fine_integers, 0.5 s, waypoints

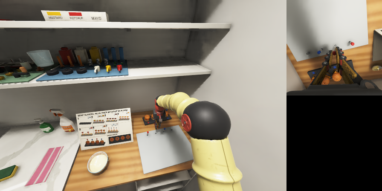R 592 44 114, 0 0 -100, 2 100 0, 11. Base. Camera 65 189 807, 82 -3 -57, -4 -100 0
59158,4426,11397,351,31372,3,1108,0,0,0

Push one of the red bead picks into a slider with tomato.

65621,-2704,15646,339,31462,118,735,0,-4,1
